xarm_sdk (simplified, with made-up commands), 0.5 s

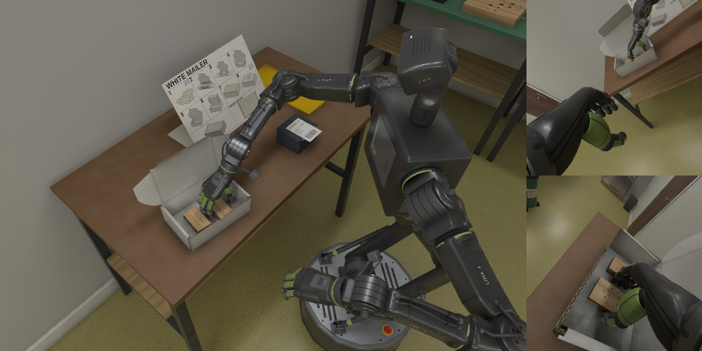R 577 -36 892, 0 0 -100, 80 60 0, 63, tips 15 8 124, 21 86 126, 4 86 126, -12 86 121, -27 88 109. L 355 350 1040, 14 -10 -98, -81 57 -17, 46, tips 15 -16 124, 21 -77 125, 4 -77 125, -13 -78 121, -27 -79 109. Base. Camera 484 775 1984, -4 -65 -76, -100 7 0
right.set_servo_cartesian([577.5, -35.9, 892.4, -179.8, 0.0, 127.0])
right.set_gripper_position(559)
right.move_thumb(14.7, 7.7, 124.3)
right.move_index(21.1, 86.0, 125.5)
right.move_middle(3.9, 85.7, 125.6)
right.move_ring(-12.2, 85.5, 121.5)
right.move_little(-27.4, 87.8, 109.1)
left.set_servo_cartesian([354.7, 350.0, 1040.4, -170.0, -0.1, -125.1])
left.set_gripper_position(403)
left.move_thumb(15.0, -16.4, 124.1)
left.move_index(21.2, -76.9, 125.2)
left.move_middle(4.3, -77.0, 124.9)
left.move_ring(-12.9, -77.8, 121.1)
left.move_little(-27.4, -79.4, 109.3)
base.move(0.0, 0.0, 0.0)

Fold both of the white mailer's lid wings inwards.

right.set_servo_cartesian([549.2, -44.5, 977.4, -179.9, 0.1, 122.7])
right.set_gripper_position(513)
right.move_thumb(15.2, 12.8, 124.3)
right.move_index(21.0, 83.2, 125.5)
right.move_middle(3.9, 84.1, 125.6)
right.move_ring(-12.2, 83.6, 121.4)
right.move_little(-27.4, 85.7, 109.2)
left.set_servo_cartesian([354.5, 350.2, 1040.4, -170.0, 0.0, -125.1])
left.move_thumb(15.1, -16.2, 124.2)
left.move_index(21.2, -77.1, 125.2)
left.move_ring(-12.9, -78.0, 121.2)
left.move_little(-27.5, -79.5, 109.3)
base.move(0.1, 0.0, 0.0)
